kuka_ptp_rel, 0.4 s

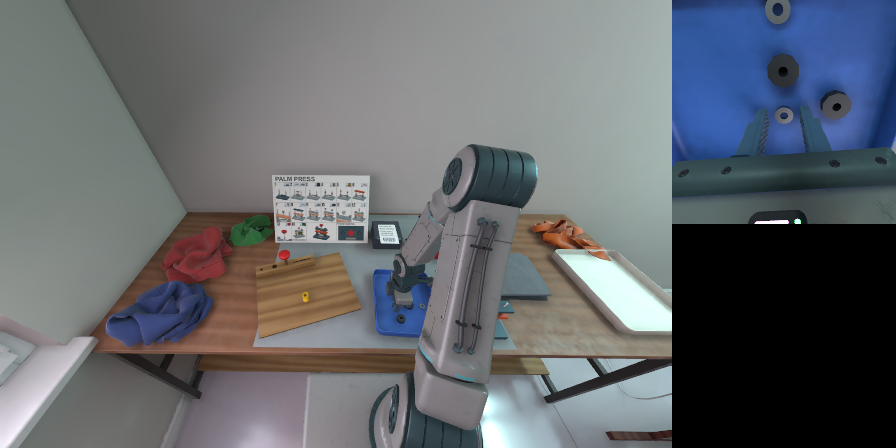R joints 18 35 10 134 -27 12 -73, 406 -57 818, 0 0 -100, -100 1 0, 34. Torso joints 535. Base. Head 0 42. Camera 7 150 1553, 74 0 -67, 0 -100 0

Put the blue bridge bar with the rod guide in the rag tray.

PTP_REL {A1 1.47, A2 -2.04, A3 1.63, A4 0.55, A5 0.58, A6 1.65, A7 -0.63}
GRIP(47.8)
